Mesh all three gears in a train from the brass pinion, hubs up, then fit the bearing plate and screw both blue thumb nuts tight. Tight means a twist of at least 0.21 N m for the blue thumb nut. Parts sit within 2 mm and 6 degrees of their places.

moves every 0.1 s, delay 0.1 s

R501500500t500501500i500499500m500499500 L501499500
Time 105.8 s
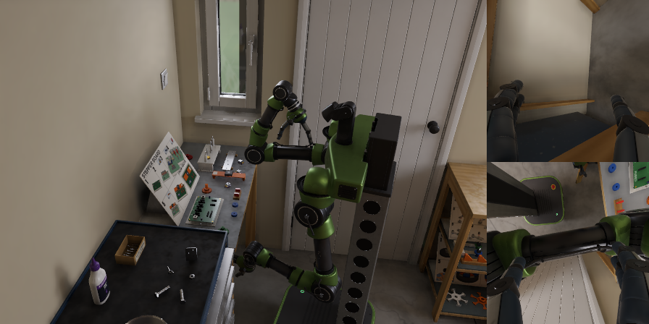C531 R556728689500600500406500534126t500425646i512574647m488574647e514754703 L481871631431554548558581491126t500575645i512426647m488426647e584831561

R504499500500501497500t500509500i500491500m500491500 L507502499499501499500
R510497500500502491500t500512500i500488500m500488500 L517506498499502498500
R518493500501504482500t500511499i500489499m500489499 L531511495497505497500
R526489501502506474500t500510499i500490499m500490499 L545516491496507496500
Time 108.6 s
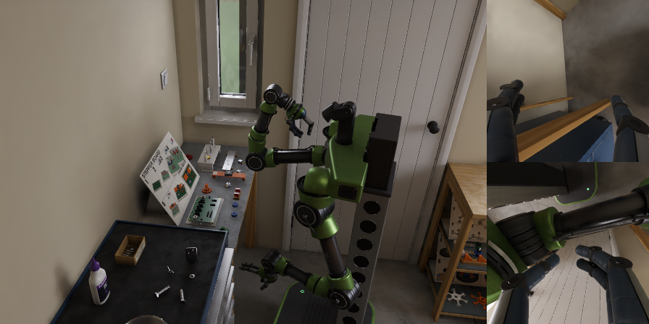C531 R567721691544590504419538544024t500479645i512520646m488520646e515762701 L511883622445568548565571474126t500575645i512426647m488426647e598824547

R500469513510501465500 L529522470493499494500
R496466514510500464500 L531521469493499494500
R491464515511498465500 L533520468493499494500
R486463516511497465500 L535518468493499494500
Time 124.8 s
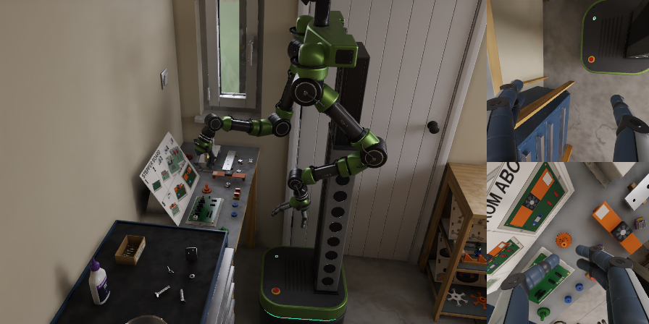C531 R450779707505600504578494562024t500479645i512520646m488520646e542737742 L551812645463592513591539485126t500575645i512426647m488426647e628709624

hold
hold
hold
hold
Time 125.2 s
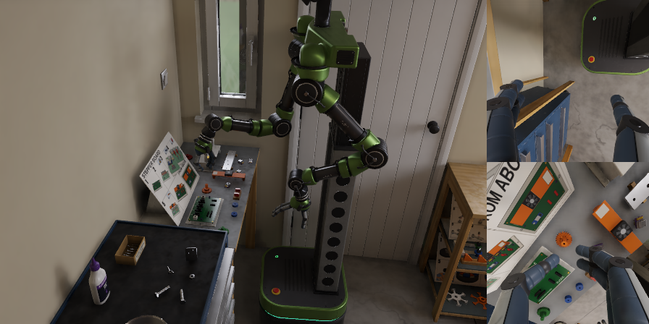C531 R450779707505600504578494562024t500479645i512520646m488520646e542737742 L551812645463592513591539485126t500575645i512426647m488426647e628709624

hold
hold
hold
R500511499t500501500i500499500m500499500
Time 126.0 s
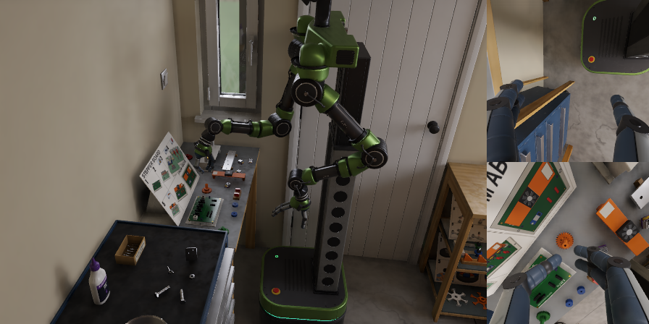C531 R450786706505600504578494562017t500483644i512517646m488517646e543737741 L551812645463592513591539485126t500575645i512426647m488426647e628709624

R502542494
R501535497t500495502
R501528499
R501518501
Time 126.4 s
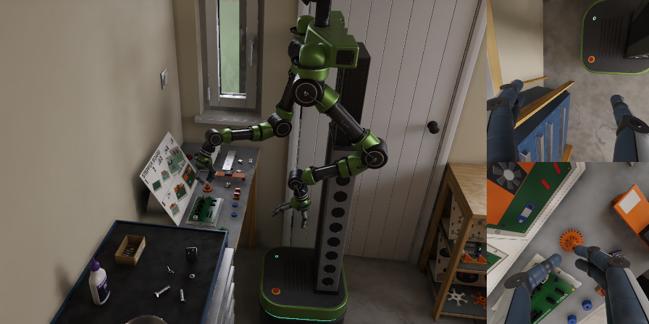C531 R450799704505600505578493562020t500481646i512518647m488518647e542737741 L551812645463592513591539485126t500575645i512426647m488426647e628709624

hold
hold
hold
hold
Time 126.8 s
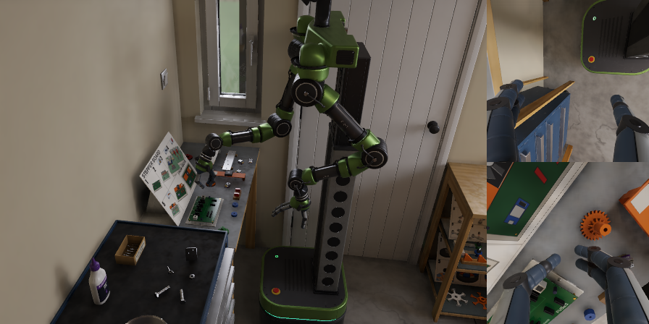C531 R450803704505600504578494562021t500481646i512518647m488518647e542737741 L551812645463592513591539485126t500575645i512426647m488426647e628709624

R500490500t500498500i500502500m500502500
R500480502500501500500
R502470511499504500500i500501500m500501500
R505467521499507500500
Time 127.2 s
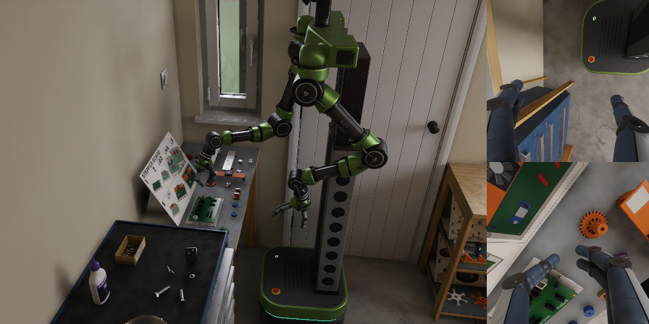C531 R450799705505600504579494561024t500479646i512520647m488520647e543738741 L551812645463592513591539485126t500575645i512426647m488426647e628709624

R509474531500511500500
R511485536500513500500
R510494533500512499500
R508498526500509499500
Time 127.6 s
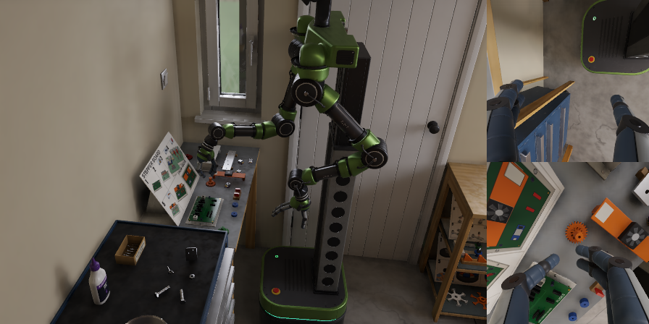C531 R452792714505600503585495552024t500479646i512520647m488520647e547739744 L551812645463592513591539485126t500575645i512426647m488426647e628709624

R505498516500506500500
R504499510
hold
hold
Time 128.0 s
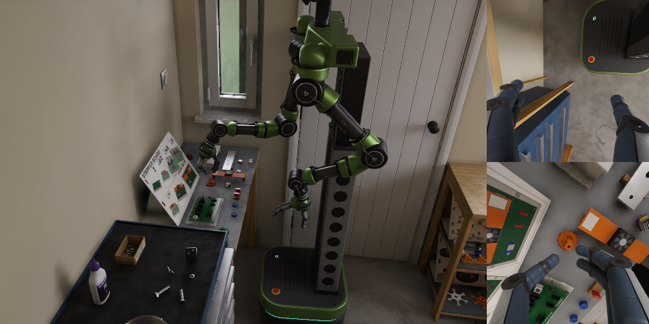C531 R454792719505600502588494546024t500479646i512520647m488520647e550740746 L551812645463592513591539485126t500575645i512426647m488426647e628709624

hold
hold
R500509502t500503499i500498499m500498499
R500518503501500499500t500506498i500495499m500495499
R501524503t500502499i500498499m500498499
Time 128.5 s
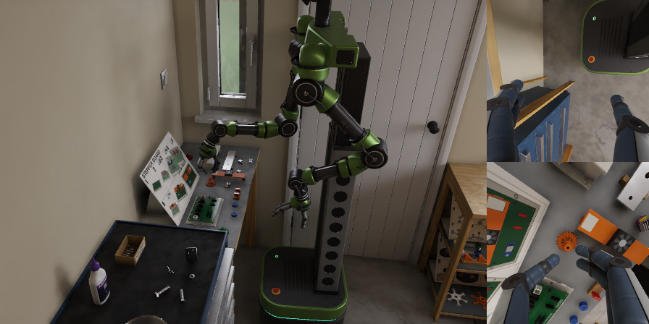C531 R454794720505600503588494546020t500481645i512518646m488518646e551740746 L551812645463592513591539485126t500575645i512426647m488426647e628709624

R501524502t500505499i500496499m500496499
R501523501t500498502i500502501m500502501
R501520500t500498501i500502501m500502501
R501513500t500497501
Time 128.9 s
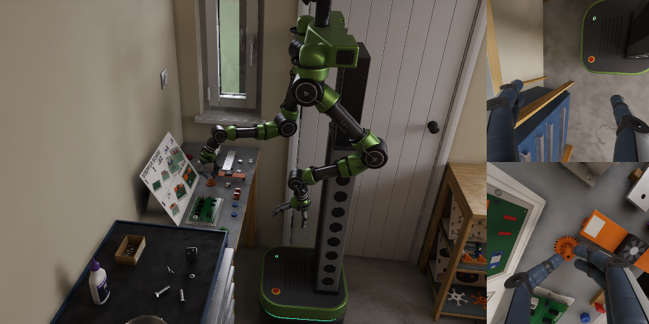C531 R454801720506600503588493546017t500483645i512517646m488517646e550740746 L551812645463592513591539485126t500575645i512426647m488426647e628709624

hold
hold
hold
hold
Rt500504500i500496500m500496500
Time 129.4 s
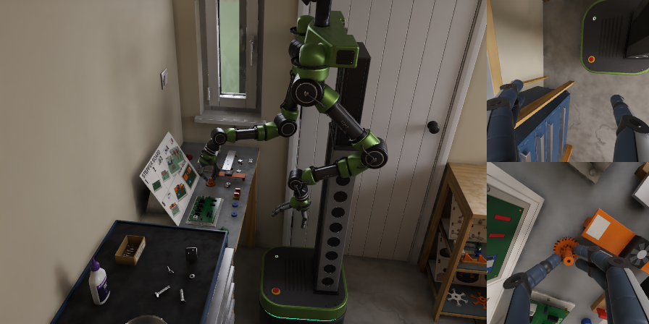C531 R454803720506600503588493546020t500481645i512518646m488518646e550740746 L551812645463592513591539485126t500575645i512426647m488426647e628709624

Rt500505500i500495500m500495500
Rt500505500i500495500m500495500
Rt500505500i500495500m500495500
Rt500505500i500495500m500495500
Rt500505500i500495500m500495500
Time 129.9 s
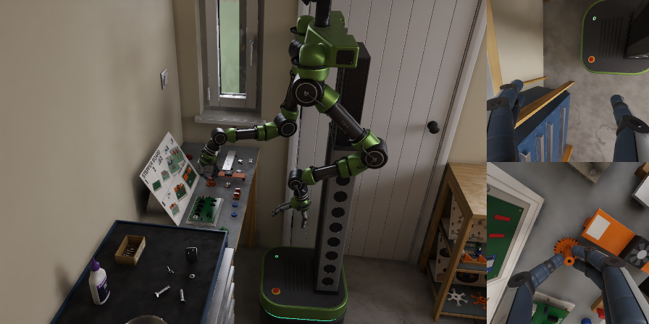C531 R454803720506600503588493546010t500486645i512513647m488513647e550740746 L551812645463592513591539485126t500575645i512426647m488426647e628709624

Rt500499500i500495500m500500499
Rt500503499i500498499m500497499
Rt500507497i500496498m500494498
R500499500t500509496m500494498
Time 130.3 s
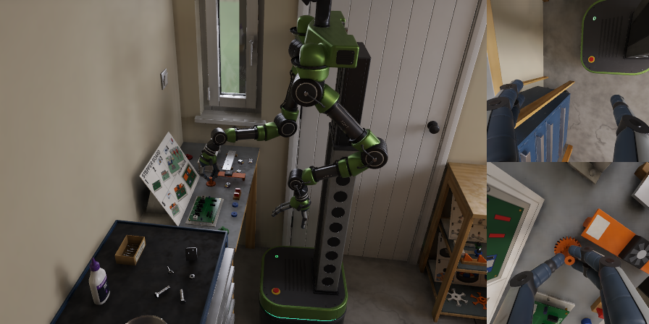C531 R454803720506600503588493546006t500487646i512509647m488511647e550740746 L551812645463592513591539485126t500575645i512426647m488426647e628709624

R500496500i500496498
R500489500t500508497i500495498m500493497
R500480501m500492497
R500468504500501500500
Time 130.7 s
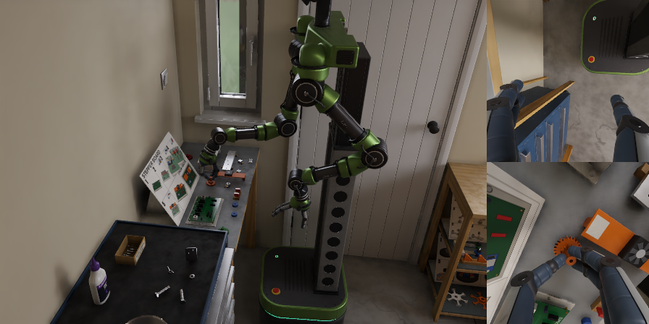C531 R454802720506600503588493546003t500490645i512509646m488511647e550740746 L551812645463592513591539485126t500575645i512426647m488426647e628709624

R499458508500502500500
R498452517500504500500m500491497
R497451527500506500500
R496456539500508500500t500508497m500491496
